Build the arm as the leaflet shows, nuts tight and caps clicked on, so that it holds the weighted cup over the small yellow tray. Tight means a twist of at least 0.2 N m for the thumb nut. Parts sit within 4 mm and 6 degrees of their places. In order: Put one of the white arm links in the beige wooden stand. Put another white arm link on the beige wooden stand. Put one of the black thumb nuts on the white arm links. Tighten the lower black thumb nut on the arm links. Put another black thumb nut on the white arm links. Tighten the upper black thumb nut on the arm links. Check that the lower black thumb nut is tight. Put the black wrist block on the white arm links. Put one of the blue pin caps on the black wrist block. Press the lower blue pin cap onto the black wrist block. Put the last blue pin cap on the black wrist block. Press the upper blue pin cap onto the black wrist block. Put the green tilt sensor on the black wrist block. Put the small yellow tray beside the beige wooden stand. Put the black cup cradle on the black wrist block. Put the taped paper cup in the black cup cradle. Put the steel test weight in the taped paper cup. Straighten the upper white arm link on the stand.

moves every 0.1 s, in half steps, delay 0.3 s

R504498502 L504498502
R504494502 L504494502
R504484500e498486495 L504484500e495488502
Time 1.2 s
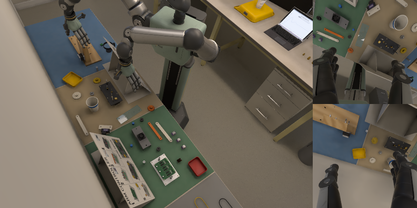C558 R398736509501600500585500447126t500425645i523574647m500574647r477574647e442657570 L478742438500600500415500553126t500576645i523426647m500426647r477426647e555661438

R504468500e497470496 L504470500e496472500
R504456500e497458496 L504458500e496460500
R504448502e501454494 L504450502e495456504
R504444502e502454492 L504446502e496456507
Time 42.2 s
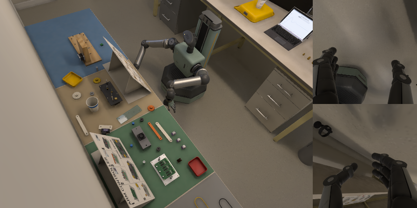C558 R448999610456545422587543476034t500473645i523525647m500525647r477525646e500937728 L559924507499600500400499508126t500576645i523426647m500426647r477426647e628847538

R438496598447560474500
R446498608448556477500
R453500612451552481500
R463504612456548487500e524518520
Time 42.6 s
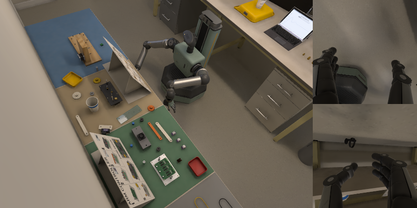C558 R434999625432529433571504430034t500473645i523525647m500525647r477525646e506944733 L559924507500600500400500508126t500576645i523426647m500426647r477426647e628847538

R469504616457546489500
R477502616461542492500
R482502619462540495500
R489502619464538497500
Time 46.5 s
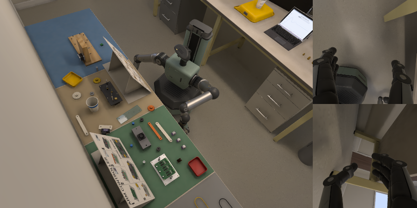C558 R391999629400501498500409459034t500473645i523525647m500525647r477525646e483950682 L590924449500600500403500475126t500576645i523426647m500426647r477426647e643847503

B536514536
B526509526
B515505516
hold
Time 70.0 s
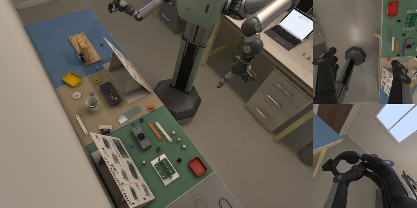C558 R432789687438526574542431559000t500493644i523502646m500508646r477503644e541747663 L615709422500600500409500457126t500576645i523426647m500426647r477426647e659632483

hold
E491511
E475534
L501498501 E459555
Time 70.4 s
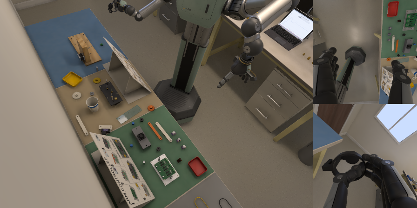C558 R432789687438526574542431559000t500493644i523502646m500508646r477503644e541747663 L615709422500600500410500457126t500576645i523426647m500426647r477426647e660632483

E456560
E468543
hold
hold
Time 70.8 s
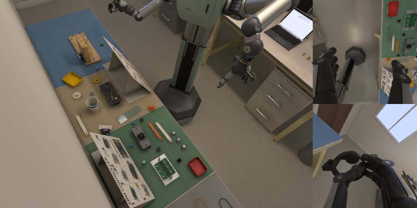C558 R432789687438526574542431559000t500493644i523502646m500508646r477503644e541747663 L615709422500600500410500457126t500576645i523426647m500426647r477426647e660632483

hold
hold
hold
hold
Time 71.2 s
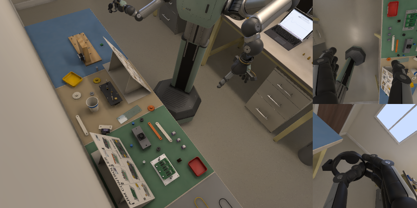C558 R432789687438526574542431559000t500493644i523502646m500508646r477503644e541747663 L615709422500600500410500457126t500576645i523426647m500426647r477426647e660632483

R462492478501494498500
R422482454503490495500
R405474444503488492500e426510490
R406472444503486492500e427500495
R414470445505484492500e434496495
R415466443505482492500e438494493
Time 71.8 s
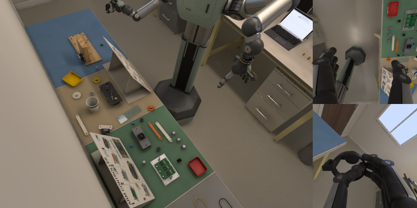C558 R427788684436526573540430560000t500493644i523502646m500508646r477503644e535748661 L616709423500600500410499457126t500576645i523426647m500426647r477426647e660632483

R418464442505480492500e444492495
R418466440507478493500e444490495
R418470440507476493500e448490492
R415472440509474494500e453490491
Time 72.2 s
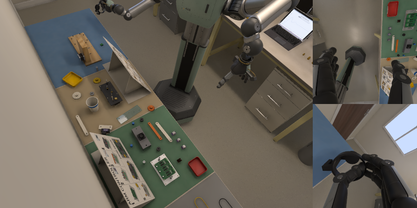C558 R404782669430528565527425561000t500493644i523502646m500508646r477503644e520748660 L615709422500600500410500457126t500576645i523426647m500426647r477426647e660632483

R417478444513468492500e462486497
R419482448515460488500e471482505
R424486456519452486500e478476512
R428488463523448484500e477470516
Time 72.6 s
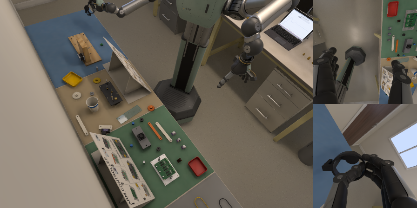C558 R387776658422528556514421560000t500493644i523502646m500508646r477503644e508746658 L615709422500600500410500457126t500576645i523426647m500426647r477426647e660632483

R439496470522448481500e472462518
R445500471523450479500e466454516
R459506476524452477500e461448515
R470510480525452473500
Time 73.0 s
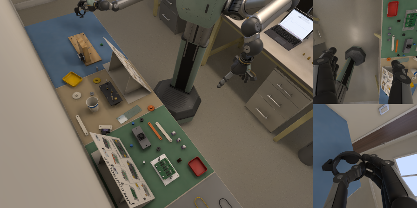C558 R367772645410530531486412546000t500493644i523502646m500508646r477503644e501741660 L615709423500600500410500457126t500576645i523426647m500426647r477426647e660632483

R486516484525456469500e462458504
R496520483525458466500t500517491m500480489r500491495e459468493
R511530483522464462500e458478484
R522536481523466458500e451468480
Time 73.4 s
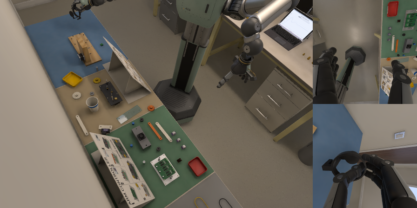C558 R356775639410543505459411519000t500493644i523502646m500508646r477503644e493730663 L615709423500600500410500457126t500576645i523426647m500426647r477426647e660632483

R534542481522468455500
R544544483520472451500
R553542484518474450500
R556538486517476449500
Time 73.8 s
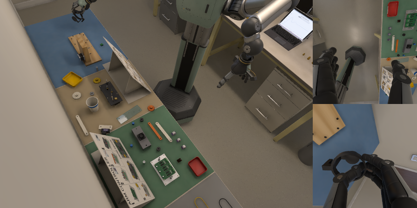C558 R358782634426567491434425489000t500493644i523502646m500507646r477502644e484724660 L615709423500600500410500457126t500576645i523426647m500426647r477426647e660632483

R564536489518476447500
R566532490518478450500
R547528497513486465500
R525528502508494481500
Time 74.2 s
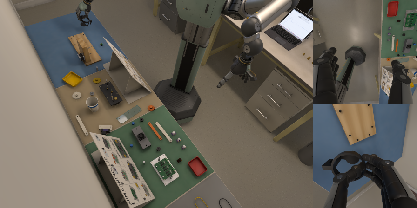C558 R369793631457590490417456465000t500493644i523502646m500507646r477502644e471714653 L615709423500600500410500457126t500576645i523426647m500426647r477426647e660632483

R518532502504496486500e472502451
R513530501505496489500e475506450
R507524500e481504466
R506518502e490504482
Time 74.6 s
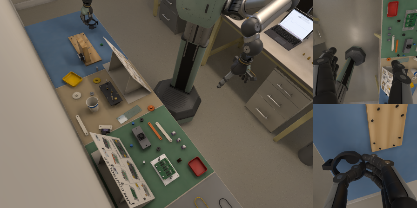C558 R379801630483598495414483452000t500493644i523502646m500507646r477502644e461707642 L615709422500600500410500457126t500576645i523426647m500426647r477426647e660632483

R506510502e495504492
hold
hold
hold
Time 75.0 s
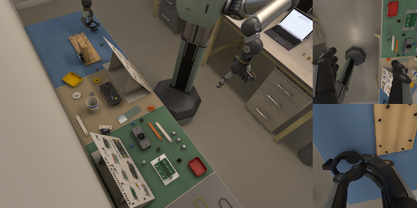C558 R380806630488599497414488450000t500493644i523502646m500507646r477502644e457708635 L615709423500600499410500457126t500576645i523426647m500426647r477426647e660632483

hold
hold
R506500502
R507504500500498500500
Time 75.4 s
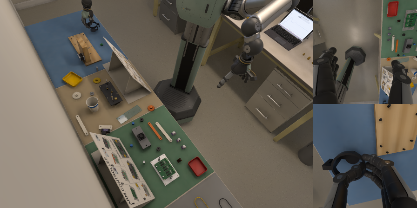C558 R380807630488599497414488450000t500493644i523502646m500507646r477502644e457708635 L615709423500600500410500457126t500576645i523426647m500426647r477426647e660632483

R508506498
R506506499498500499500
R506506502
R504504500500500500500
R505504503
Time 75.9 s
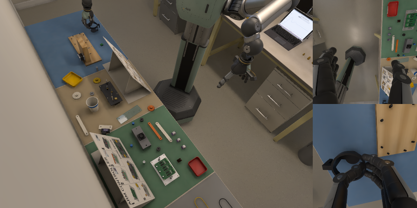C558 R380809629488599497414489450000t500493644i523502646m500507646r477502644e457709634 L615709423500600500410500457126t500576645i523426647m500426647r477426647e660632483

R503504502
R504506500
R504496500
R506496502
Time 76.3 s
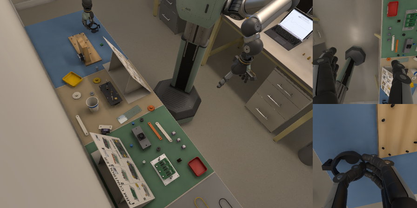C558 R380811629489599497414489450000t500493644i523502646m500507646r477502644e457710633 L615709422500600500410500457126t500576645i523426647m500426647r477426647e660632483

hold
hold
hold
hold
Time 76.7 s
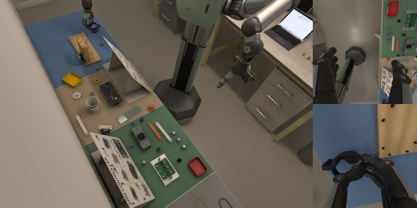C558 R380811629489599497414489450000t500493644i523502646m500507646r477502644e456710632 L615709422500600500410500457126t500576645i523426647m500426647r477426647e660632483

Rt500514493i500492496m500484492r500494497
Rt500506498i500497499m500494498r500498499
Rt500499500i500501500m500501500r500501500
hold
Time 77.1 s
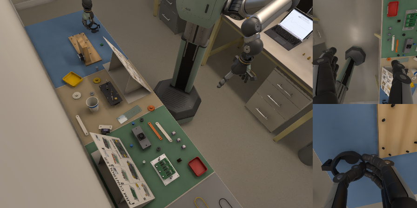C558 R380811629489599497414489450000t500493644i523502646m500507646r477502644e457710632 L615709423500600500410500457126t500576645i523426647m500426647r477426647e660632483

Rt500499500i500501500
Ri500501500m500500499r500501500
Rt500498500i500503500m500502500r500503500
Rt500493500i500509500m500507500r500508501
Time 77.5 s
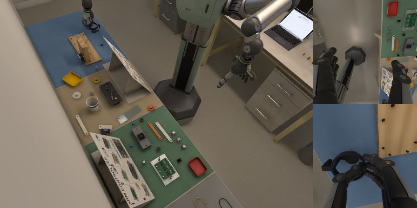C558 R380811629489599497414489450001t500491645i523504646m500509647r477504644e457710632 L615709423500600500410500457126t500576645i523426647m500426647r477426647e660632483

Rt500488500i500513501m500511500r500512502
Rt500490500i500512501m500508500r500511502
Rr500508501
Ri500504500m500501500
Rt500499500
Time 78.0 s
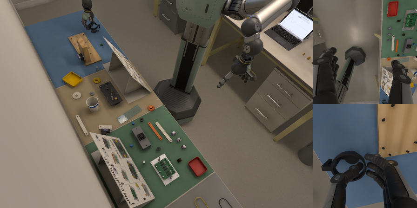C558 R380811629489599497414489450011t500486645i523511646m500515647r477511645e457710632 L615709423500600500410500457126t500576645i523426647m500426647r477426647e660632483

hold
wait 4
Re496482502
hold
R504494500e494476501
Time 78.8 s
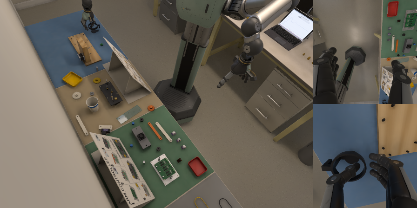C558 R380811629489599497414489450022t500479645i523519647m500519647r477518646e457710632 L615709423500600500410500457126t500576645i523426647m500426647r477426647e660632483

R503496499e494474498
Re494474498
Re498478499
Re497480498
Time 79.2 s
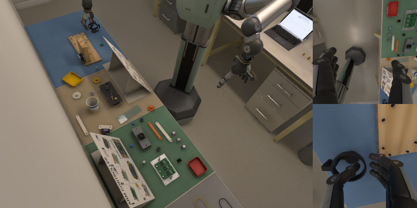C558 R380811629489599497414489450022t500479645i523519647m500519647r477518646e456706633 L615709423500600500410500457126t500576645i523426647m500426647r477426647e660632483

Re493484496
hold
Re498484496
R503496502
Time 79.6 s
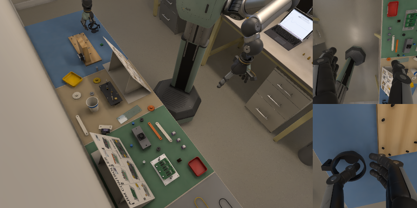C558 R381811629489599497414489450022t500479645i523519647m500519647r477518646e455701633 L615709423500600500410500457126t500576645i523426647m500426647r477426647e660632483

hold
Re496490495
hold
R503494502
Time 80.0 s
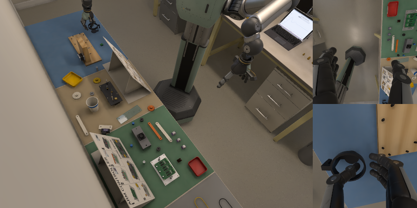C558 R380811629489599497414489450022t500479645i523519647m500519647r477518646e454698632 L615709423500600500410500457126t500576645i523426647m500426647r477426647e660632483

hold
hold
hold
hold
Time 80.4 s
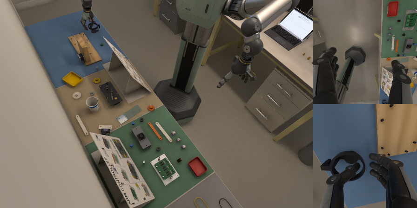C558 R380811629489599497414489450022t500479645i523519647m500519647r477518646e453697631 L615709423500600500410500457126t500576645i523426647m500426647r477426647e660632483

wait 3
R505478503
R506458502e502460508
R505448503e503462514
R509450497e507474519
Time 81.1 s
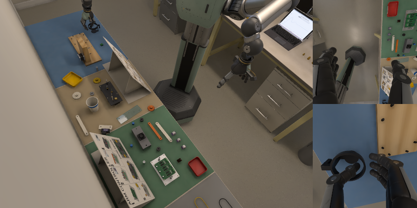C558 R381810629490599497414489450022t500479645i523519647m500519647r477518646e453697631 L615709423500600500410500457126t500576645i523426647m500426647r477426647e660632483

R527458480503496499500
R550470456504490498500
R571490441513474492500
R583508435518460488500
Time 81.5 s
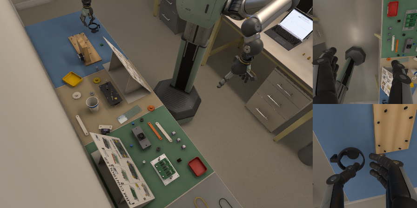C558 R381801629489599497414489450022t500479645i523519647m500519647r477518646e454689634 L615709423500600500410500457126t500576645i523426647m500426647r477426647e660632483

R594520432515462488500
R603522433510468488500
R607518441509470487500
R612516441507468485500
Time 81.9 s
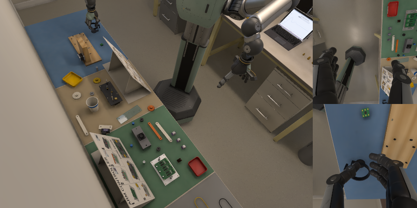C558 R397800616495600505427499432022t500479645i523519647m500519647r477518646e456683638 L615709423500600500410500457126t500576645i523426647m500426647r477426647e660632483

R612512444504468486500
R611508446504470486500
R613506447503474488500
R612504444501476487500
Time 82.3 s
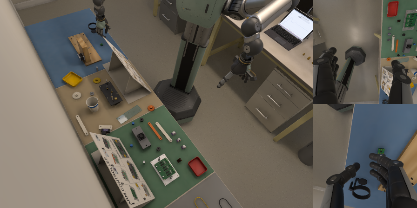C558 R420804603502599511446510417022t500479645i523519647m500519647r477518646e456683637 L615709423500600500410500457126t500576645i523426647m500426647r477426647e660632483

R612500441499472483500
R612498441499468480500
R607496441496472483500
R597494442495476485500
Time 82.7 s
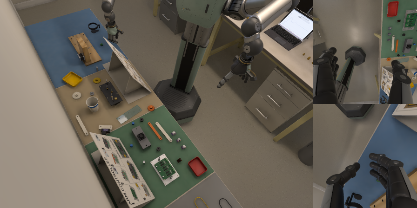C558 R444805591509599513465516408022t500479645i523519647m500519647r477518646e455685635 L615709422500600500410500457126t500576645i523426647m500426647r477426647e660632483

R596494436491468477500
R594496432488456471500e489550455
R595498423481450466500e490552446
R591500418477450466500e491550440
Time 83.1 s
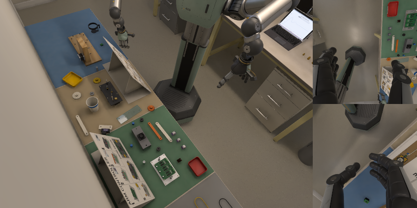C558 R464805579517597514485516403022t500479645i523519647m500519647r477518646e453693630 L615709422500600500410500457126t500576645i523426647m500426647r477426647e660632483

R586504415476456468500
R585506410474460471500
R580506409473464475500
R580506406473466480500
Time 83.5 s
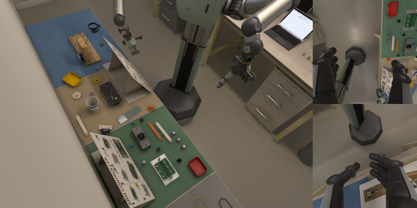C558 R487804560538592510526500404022t500479645i523519647m500519647r477518646e450703620 L615709422500600500410500457126t500576645i523426647m500426647r477426647e660632483

R580506406472466484500
R580506406473464487500
R581502405477460492500
R583496406479458499500e528526375
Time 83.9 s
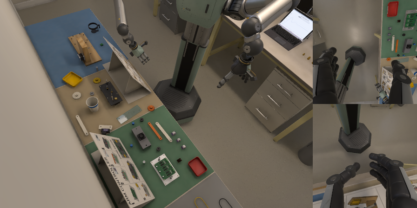C558 R504806540551586505549475417022t500479645i523519647m500519647r477518646e451715605 L615709422500600500410500457126t500576645i523426647m500426647r477426647e660632483

R586488408483450508500e531488349
R587484406483442520500e543456323
R581480412480436530500e562434316
R574478422477432535500e582422329
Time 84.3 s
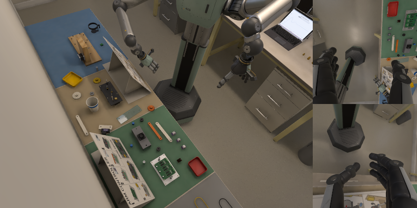C558 R522806519553584507570460441022t500479645i523519647m500519647r477518646e456725583 L615709422500600500410500457126t500576645i523426647m500426647r477426647e660632483

R572478430473432542500e597424353
R568478435469436544500e613424370
R551482454473450535500e598442408
R532488473479464525500
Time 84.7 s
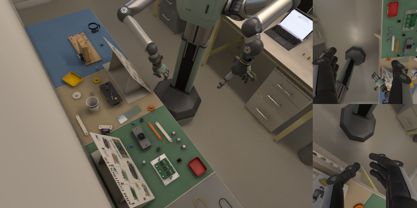C558 R536803502532594515594471482022t500479645i523519647m500519647r477518646e469712545 L615709422500600500410500457126t500576645i523426647m500426647r477426647e660632484

R514494490489480514500
hold
hold
hold
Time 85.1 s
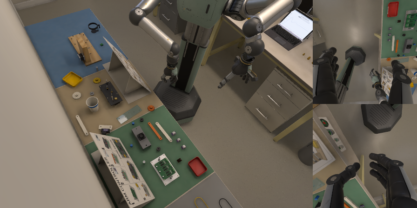C558 R548800491501600501597499525022t500479645i523519647m500519647r477519646e488700525 L616709422499600500410499457126t500576645i523426647m500426647r477426647e661632484

hold
hold
R502498504
R501498506
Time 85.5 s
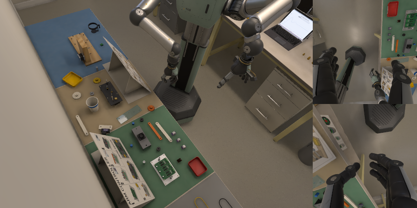C558 R547800490500600501597500526022t500479645i523519647m500519647r477519646e490699524 L615709422500600500409500457126t500576645i523426647m500426647r477426647e660632483

hold
R500498504
hold
hold
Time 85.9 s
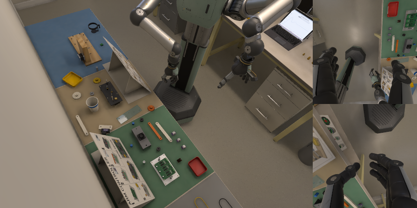C558 R548800491500600501597500526022t500479645i523519647m500519647r477519646e490699524 L616709422500600500410499457126t500576645i523426647m500426647r477426647e661632483

Rt500497501i500505501m500503501r500505502
Rt500484505i500518504m500516504r500522505
Rt500468505i500547502m500535504r500550501
Rt500454501i500566490m500546500r500570487
Rt500459497i500559484m500540496
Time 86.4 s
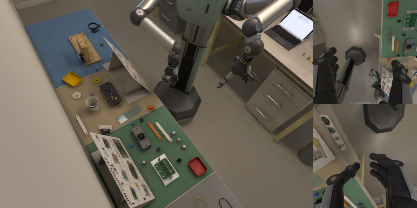C558 R548800491500600501597500526023t500479645i523519647m500519647r477519646e490699524 L616709422500600500410499457126t500576645i523426647m500426647r477426647e661632483

Rm500525495
Rt500484495i500515491r500513491
Rt500491497i500509493r500511492
Rt500495498i500507494
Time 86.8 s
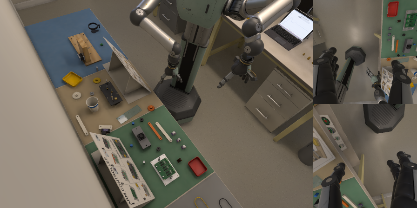C558 R548800491500600501597500526114t500436649i523588640m500567649r477589640e490699524 L616709422500600500410499457126t500576645i523426647m500426647r477426647e661632483

Rt500501499i500507494m500497500r500506495
R499496502t500506500m500493500
Rt500509500i500502498m500490500
Rt500510500m500489500
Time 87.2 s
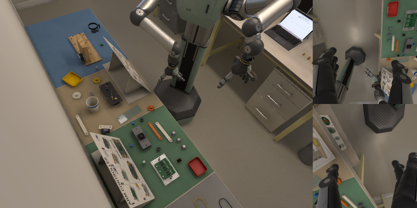C558 R548800491500600501597500526126t500425645i523600632m500574647r477602630e490699524 L616709422500600500410499457126t500576645i523426647m500426647r477426647e661632483

R500498504t500510499m500489499
Rt500508499m500489499
Rt500506499m500496500
Rt500506499m500496500
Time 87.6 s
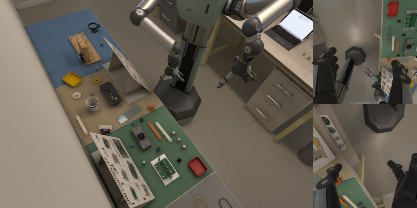C558 R548800491500600501597500526109t500435646i523602629m500561647r477599633e490699524 L616709422500600500410499457126t500576645i523426647m500426647r477426647e661632483

Rt500507500m500496501
R496498502t500498501i500500501m500493501
Rt500507501i500496504m500479499r500501499
Rt500499500i500499500m500499500r500504496
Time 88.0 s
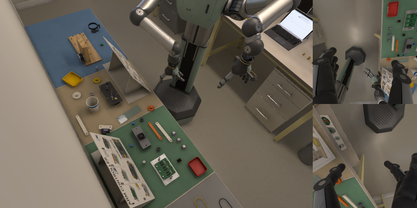C558 R548799491500600501597500526093t500443645i523602629m500554646r477599633e490699524 L616709422500600500410499457126t500576645i523426647m500426647r477426647e661632483

Rt500504499
Rt500502499i500503498m500510500r500503498
hold
Rr500504496 B504501501
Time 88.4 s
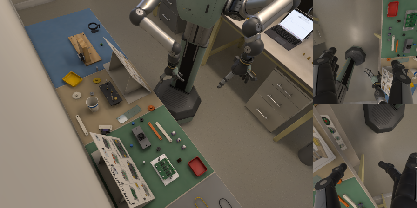C558 R548799491500600501597500526080t500446646i523600632m500543647r477598633e489699524 L616709422500600500410499457126t500576645i523426647m500426647r477426647e661632483

B510503502
B518505502
B525508503
R498502496500500500500 B532510505
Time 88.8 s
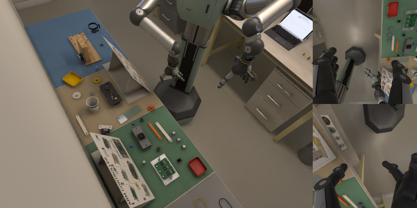C558 R548799490500600501597500526085t500448645i523602629m500550647r477600631e489699523 L616709422500600499410499457126t500576645i523426647m500426647r477426647e660632483

B538511506
B542513506
B546514507
B548515508
